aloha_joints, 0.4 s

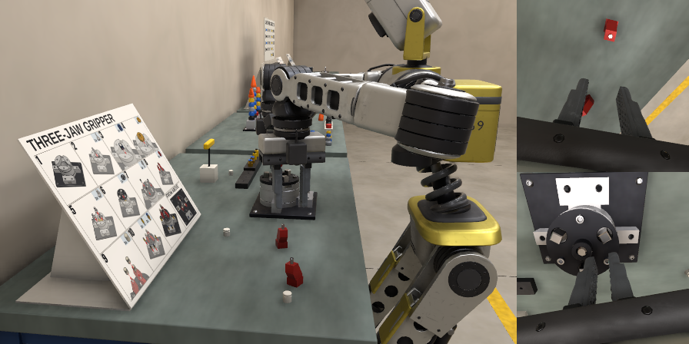R joints 88 13 -80 106 -90 99 -100, 354 12 971, 0 0 -100, -20 98 0, 16. L joints 118 82 -108 135 -80 94 -20, 296 300 980, 0 0 -100, -95 -30 0, 36. Torso joints 386. Base. Camera 242 1135 1257, 13 -96 -26, -99 -13 0
[2.063, 1.440, -1.884, 2.351, -1.401, 1.649, -0.357, 0.33, 1.530, 0.235, -1.400, 1.844, -1.565, 1.736, -1.739, 0.14, 0.386, 0.000, 0.000, 0.000]

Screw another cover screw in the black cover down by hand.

[2.063, 1.440, -1.884, 2.351, -1.401, 1.649, -0.357, 0.33, 1.533, 0.217, -1.402, 1.799, -1.569, 1.734, -2.584, 0.14, 0.386, 0.000, 0.000, 0.000]
